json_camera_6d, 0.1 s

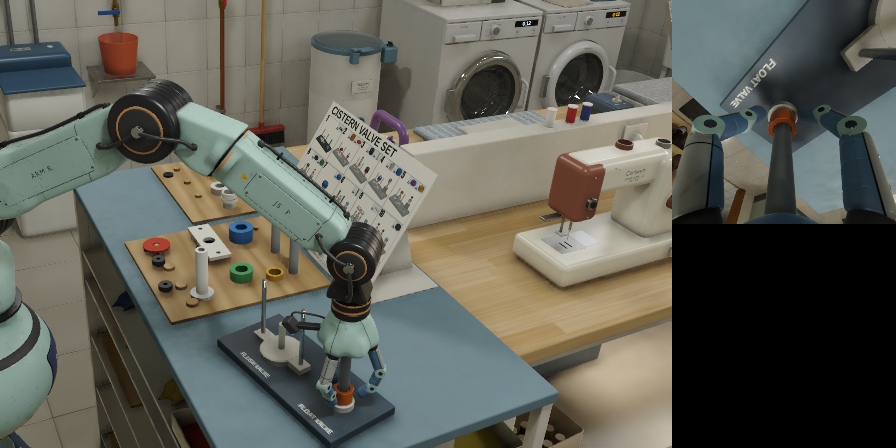R 12 263 1287, -7 88 48, 55 -37 75, 45, tips 0 -32 146, 25 14 146, -26 15 146. Base. Camera 902, 6 -87 -48
{"arm": {"position": [0.012, 0.263, 1.287], "rotation": [-0.829, -0.315, 0.461, 0.554, -0.366, 0.748], "gripper": 0.045, "thumb": [0.000, -0.032, 0.146], "index": [0.025, 0.014, 0.146], "middle": [-0.026, 0.015, 0.146]}, "base": [0.000, 0.000, 0.000]}

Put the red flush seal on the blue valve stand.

{"arm": {"position": [0.012, 0.263, 1.287], "rotation": [-0.830, -0.315, 0.461, 0.554, -0.366, 0.748], "gripper": 0.048, "thumb": [0.000, -0.032, 0.146], "index": [0.028, 0.016, 0.146], "middle": [-0.028, 0.016, 0.146]}, "base": [0.000, 0.000, 0.000]}
